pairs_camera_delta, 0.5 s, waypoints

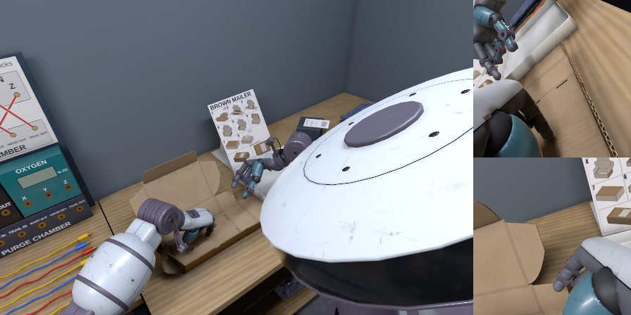R 13 109 1066, -56 83 1, -38 -27 88, 49, tips 21 10 153, 21 106 155, 9 54 93. L -122 270 1002, -6 71 70, -71 46 -53, 32, tips 21 -22 153, 21 -94 155, 9 -54 92. Base. Camera 808, -9 -81 -57

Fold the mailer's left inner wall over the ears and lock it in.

R: position x=-4 y=+0 z=+6 rotation rx=-0.1 ry=+0.0 rz=-0.1 grip=-1 thumb thumb_x=+0 thumb_y=+0 thumb_z=+1 index index_x=+0 index_y=+1 index_z=+0 middle middle_x=+0 middle_y=+0 middle_z=+0 | L: position x=+1 y=+17 z=+12 rotation rx=-0.4 ry=+0.5 rz=-0.3 grip=-3 thumb thumb_x=+7 thumb_y=-4 thumb_z=+1 index index_x=+0 index_y=-1 index_z=+1 middle middle_x=-1 middle_y=+0 middle_z=+0 | base forward=+0 left=+0 turn_left=-0.1
